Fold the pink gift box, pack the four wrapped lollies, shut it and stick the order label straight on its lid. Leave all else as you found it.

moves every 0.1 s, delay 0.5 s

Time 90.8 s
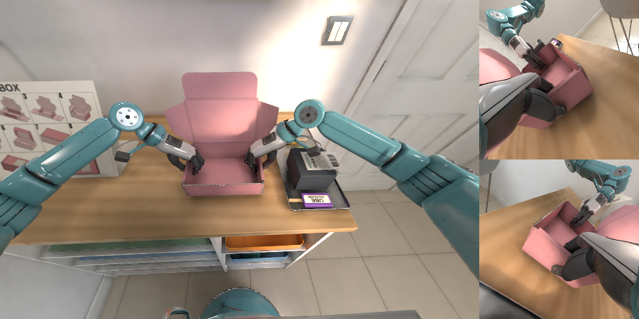C548 R513604330500600500400500499004t516544623i521562624m504563621e592567290 L455604327500600500400500496004t516455622i521437624m504436623e389569274

R500502500 L500502500
hold
hold
Rt502513495i500493498m500495498 L501501500t501488495i499507498m500505498
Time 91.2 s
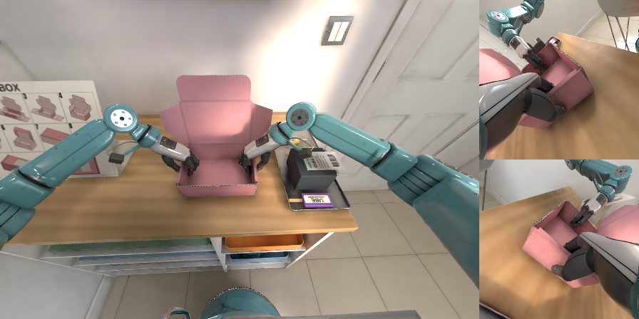C548 R510607331500600500400500499004t516544623i521562624m504563621e590568291 L452607328500600500400500496004t516456622i521437624m504437623e388570272

R499500500t500499500i500499500m500499500 L502501500t500501500i500501500m500501500
R499500500500499500500i500501500m500501500 L502500501i500499500m500499500
R499500500t500499500i500502500m500502500 L502500501t500501500i500498500m500498500
R499500500t500499500i500503500m500502500 L502500501t500500499i500497500m500497500
Rt500499500i500503500m500503500 L502499501t500501499i500497500m500497500
R499500500500499500500t500485500i500509500m500510502 L502499502t500514500i500491501m500491501
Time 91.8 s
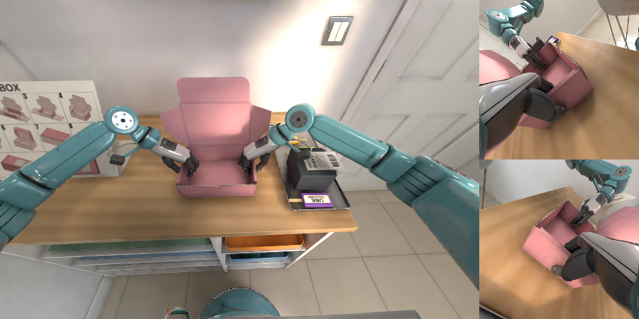C548 R510607331500600500400500499005t515542623i521562625m504563621e589569291 L452607328500600500400500496005t516457623i521437624m504436623e388570272

R498500500t500479500m500511503 L502500502t499520501i500491501m500491502
Ri500505501 L501500501500501500500t499518501
R499497500t500493501i500500501 L501498501t500508501i500499500m500499501
R500489500500500501500m500499501 L501489500500500499500i500502500m500502500
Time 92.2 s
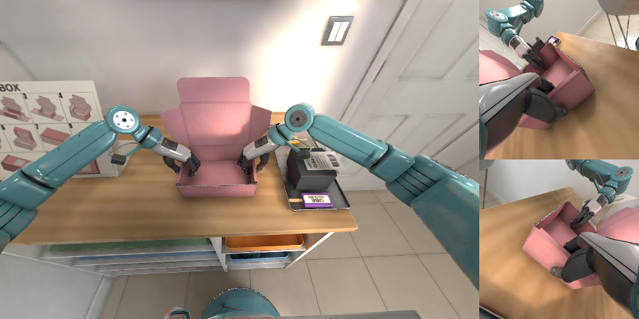C548 R509607330500600500400500498011t515539624i521566625m504566622e589568291 L452607328500600500400500496012t516461623i521434624m504434623e389570273

R500479500500499502500i500499500m500498501 L500480500500500498500
R501469500500499503500m500496501 L499471500500500498500t500499500
R502465499500500504500m500497500 L497465500500500496500
R507469499500500508500i500501500 L492469499500500492500
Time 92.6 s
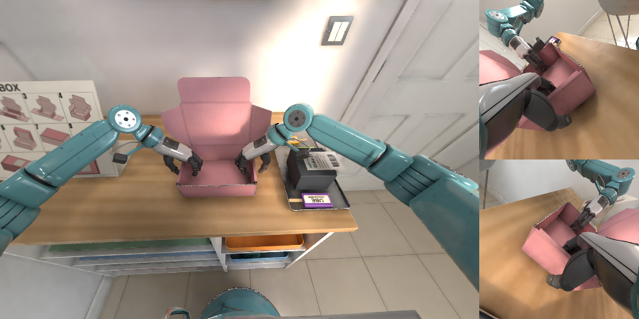C548 R509606330500600500400500497040t515520624i521573625m504576624e588568292 L453607329500600500400500497039t515480624i521426625m504425625e389570274

R512479500499500512500 L488478499500500487500
R516494500499500514500 L485494498500500485500
R516507500499500514500 L485507498500500486500
R510514499499500509500 L490514499500500491500
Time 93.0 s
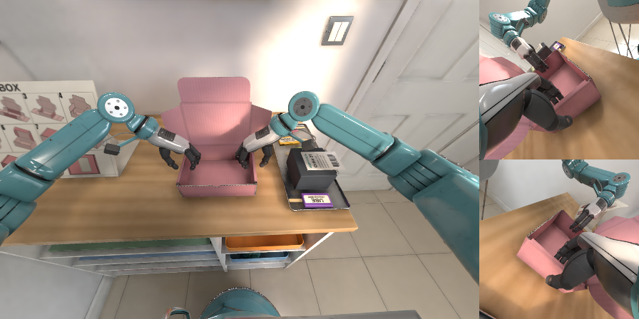C548 R509595330496600500400496496036t515521625i521572625m504573626e590564293 L453595329504600500400504497037t515479624i521428625m504427625e388566275

R503515500 L497514500
R499513501 L500511500
R499512500 L501507500
R500514500500500499500m500501501 L501507500
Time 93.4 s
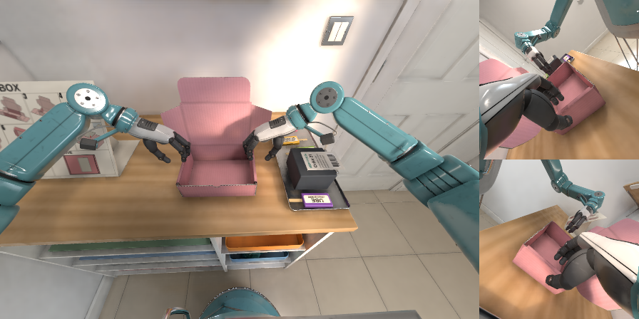C548 R514591330477597499403477497037t515521625i521573625m504572625e597568287 L448591328523597500403523497037t515479624i521428625m504427625e384568269

R500517500e501502499 Lm501500501
R500519501m500501503 Lm501500502
R500520500
R500521500m499502504 Li500499500
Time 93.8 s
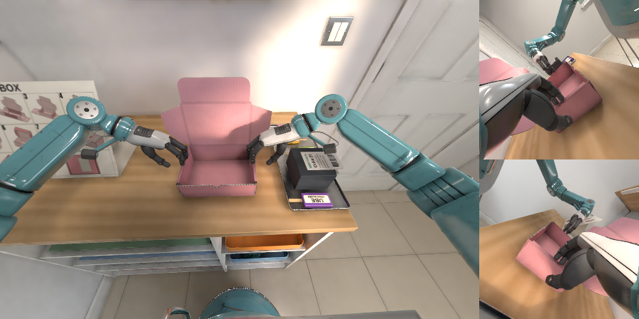C548 R514594331473596500404473497036t515521625i521573625m504571624e598571285 L447594328527596501404527497036t515479624i521428625m504427624e384571268

Ri499499500
Rm499502505 Lm501500502
hold
Rm499503506
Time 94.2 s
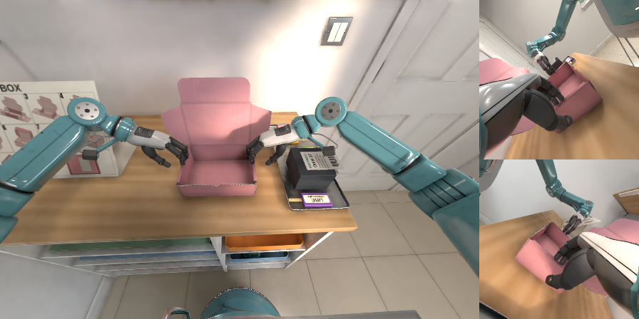C548 R514595331471596501404471496036t515521625i522573625m505572623e599571285 L447594329527596502404527497036t515479624i521428625m504428625e384571268

hold
R500520501m500504506
R501518501 L500510500
R501515500m499505506 L500512500
R500512500i500500501m499505506 L500515500m500499501
R499510500i500501500m499505505 L500517500m500499502
R499509500 L500518500
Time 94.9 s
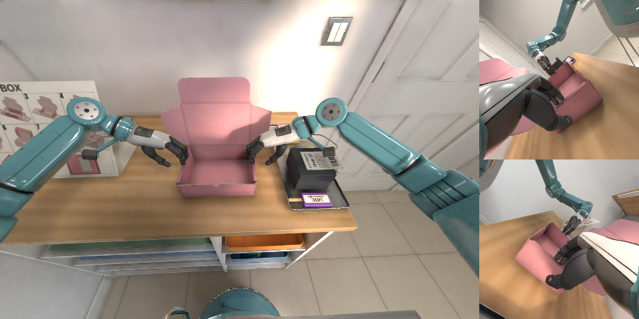C548 R514594331470595501405470496036t515521625i521572625m504571624e599571285 L447594329527596502404528497037t515479624i521427625m504428625e383571268

R499508501 L500518500e500500500
R499508501 L500518500i500501500
Rm500506502 Lm500499504
Rm500506501
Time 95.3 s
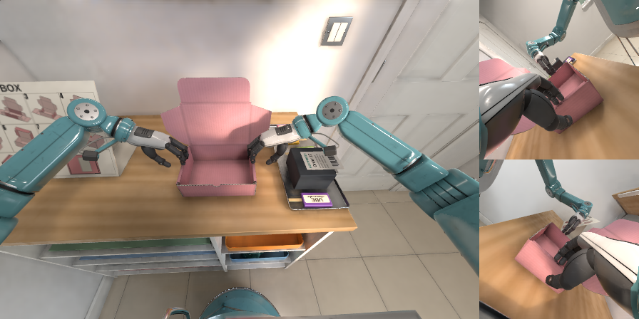C548 R514594331471596501404471497036t515521625i521572626m504572627e599571285 L447595329529596502404529497037t515479624i521427625m504427624e383571267

hold
Rm500505501 Li500500501m500498505
Rm500505501
Lm499498505
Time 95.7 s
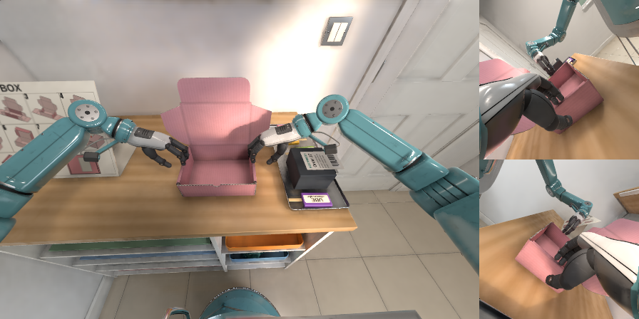C548 R515593331472596500404472497037t515521625i521573625m504572627e599570285 L448595329529596503404529497036t515479624i521428625m504428624e383571267

Rt500498500i500502500m500507501 Lm499498505
R499505500t500493499i500507500m501513500 L500513500
R499503500m501515500 L501507501
R499496501t500495500 L501498501i500500499m499497504
R501485502500501499500m500498499 L500488500m499496503
R509476502499507498500m499494499 L492477500
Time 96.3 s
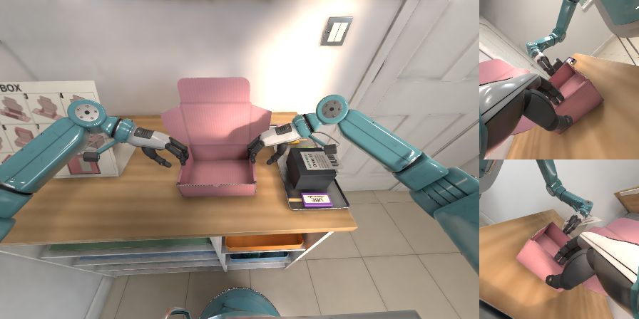C548 R515594331473596500404473497037t515521625i521573625m504573626e599570285 L448595329530595503405530497036t515479624i521428626m504428625e383571267

R518473502499514496500m499494500 L480469499500498501500m500501497
R526478503498521494500 L466471499500496501500m501502496
R531486506498525493500 L458477498500496501500
R533490508497527493500 L460482499500496500500
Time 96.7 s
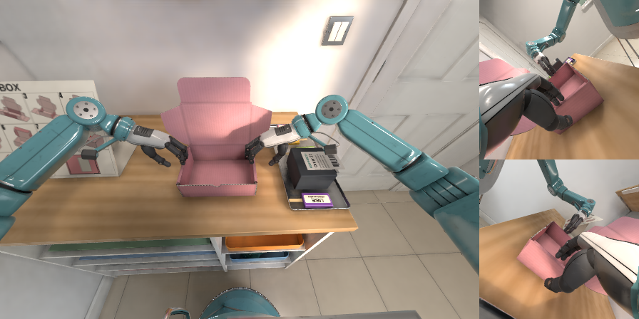C548 R515592330474597499403474497055t515514624i521579625m505587626e599569285 L448593328527596501404527497037t515479624i521428625m504427629e383569268

R532492510497528493500 L467486501499497500500
R529495515497529494500 L476490501499498500500
R525497521497529495500 L483493501
R519500527497529496500 L490496501500499501500
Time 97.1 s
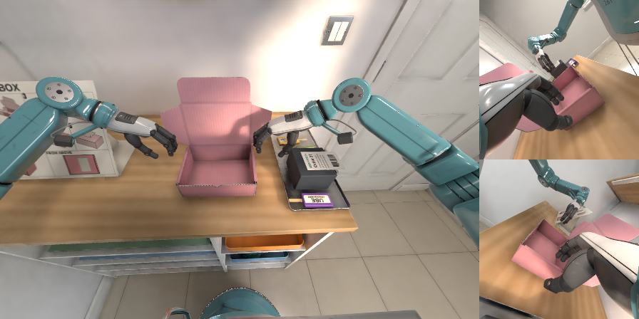C548 R523583331481598503404481520052t515514625i521580625m504581625e607562281 L437581328526597502404526493036t515479624i521428625m504427626e378563265

R515504531497529497500
R513506534498529498500e488496513 L499500500
R513507536498528498500e486496515
R513510537498528498500
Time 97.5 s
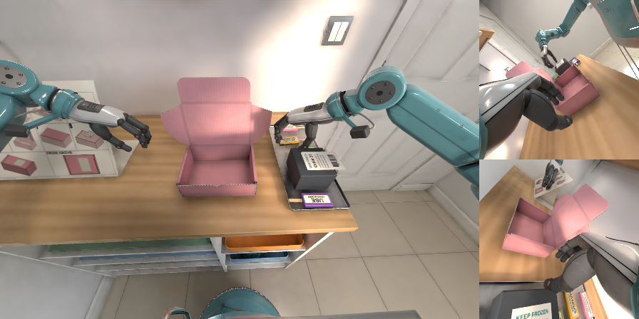C548 R537580337492600504419491558052t515514625i521580625m504581625e613556278 L424575328526596502404526489036t515479624i521428625m504427625e376560263

R511516538498527498500
R507523537498520498500
R503528534499513499500
R499527526500507499500
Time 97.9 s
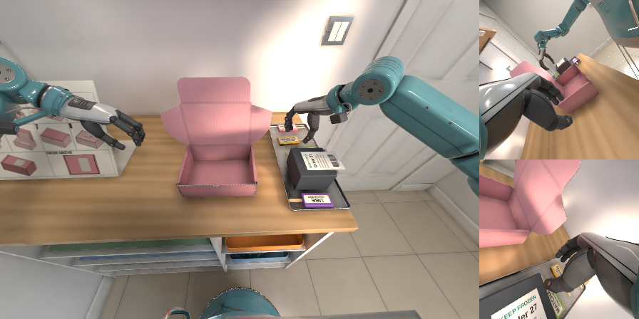C548 R544581350497600502451497587052t515514625i521580625m504581625e608555283 L423574328525597503404525489036t515479624i521428625m504427625e376559263

R498522518501503499500
R499514510501501500500
R499508505
R500504503
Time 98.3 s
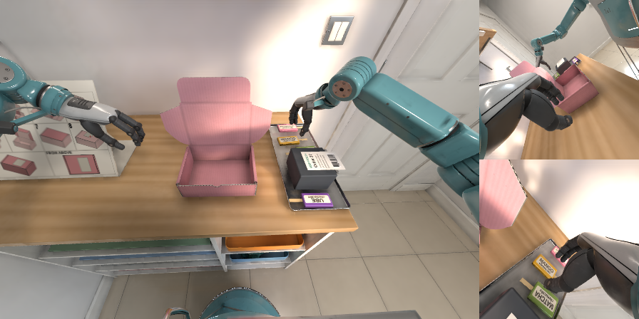C548 R548588366500600499482501598052t515514625i521580625m504581625e599557290 L423574328525597503404525489036t515479624i521428625m504427625e376559263

hold
hold
hold
R500513501500501500500
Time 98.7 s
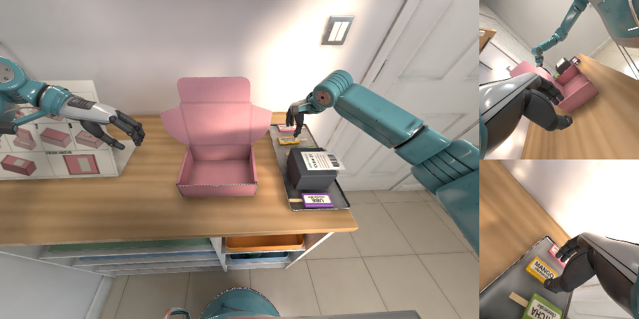C548 R548596373500600499487501599052t515514625i521580625m504581625e595559291 L423574328525597503404525489036t515479624i521428625m504427625e376559262

R500526503
R500528502
R499521501
R499517500
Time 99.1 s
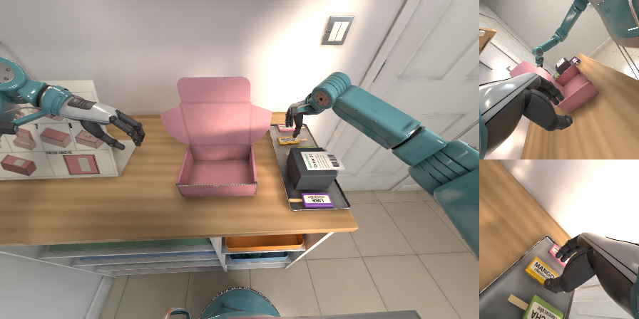C548 R548596373500600500487500599052t515514625i521580625m504581625e595559291 L423574328525597503404525489036t515479624i521428625m504427625e376559263

R499515501
R500510501
hold
hold
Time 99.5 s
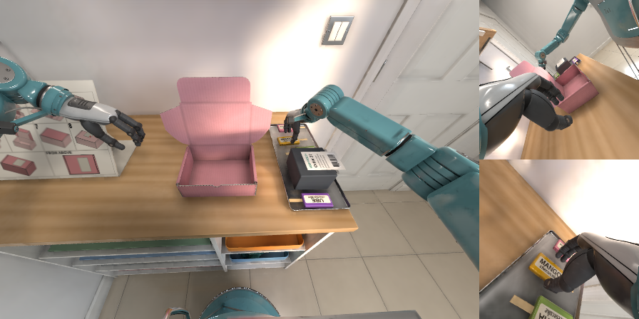C548 R548606374500600500488500599052t515514625i521580625m504581625e594564291 L423574328525597503404525489036t515479624i521428625m504427625e376559262

Rt500504500i500495500m500495500
hold
R500501499i500495500m500495500
Rt500505500i500495500m500495500
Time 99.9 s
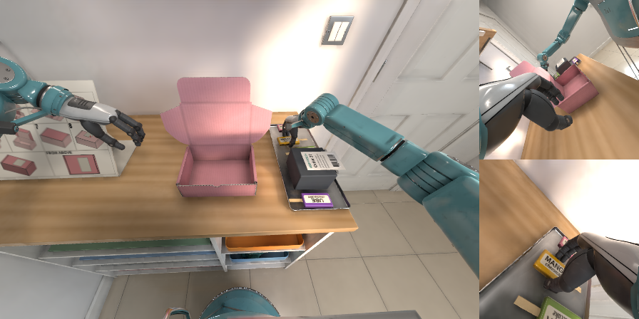C548 R547610374500600500488500599051t515513625i521580625m504580625e593566291 L423574328525597503404525489036t515479624i521428625m504427625e376559263

Rt501500500m500495500
Rt501502500i501500500m501500500
R500497500t501510498i500496499m500499499
R500491500t501518497i500492498m500497499e502492501
R500479501t501521496i499488497m500494498
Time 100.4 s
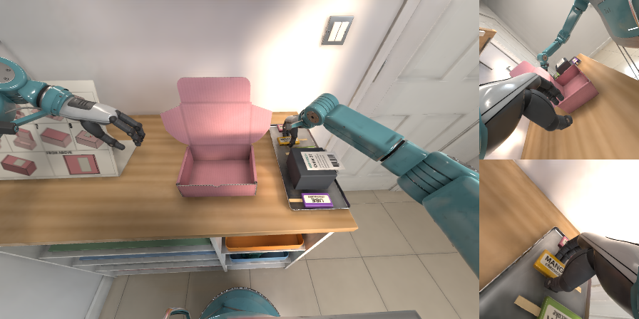C548 R547610374500600500488500599045t515515625i521575625m504575625e593565291 L423574328525597503404525489036t515479624i521428625m504427625e376559263

R500468501t501519496i500487497m500493498
R499461500t501520496i500486497m500492498 L500501500
R500458501
R500466501
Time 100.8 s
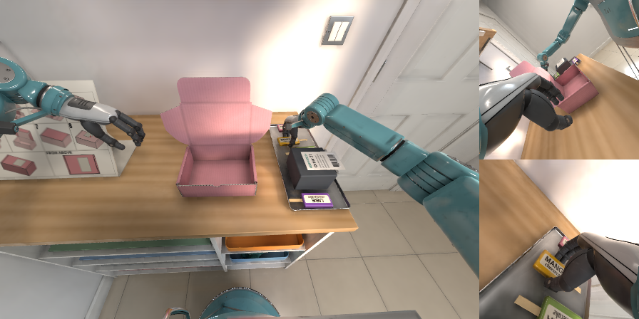C548 R547609374500600499488501599042t515517624i521574625m504574625e593564291 L423574328525597503404525489036t515479624i521428625m504427625e376559262

R499483500
hold
hold
hold
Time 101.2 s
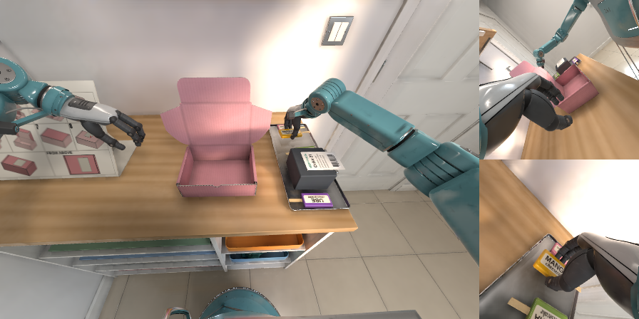C548 R547596374500600500488500599041t515518624i521573625m504574625e594558293 L423575328525597503404525489036t515479624i521428625m504427625e376559263

R503493481500498500500
R505486462500495500500
R503483451500489500500
R498485450500483500500e530495478
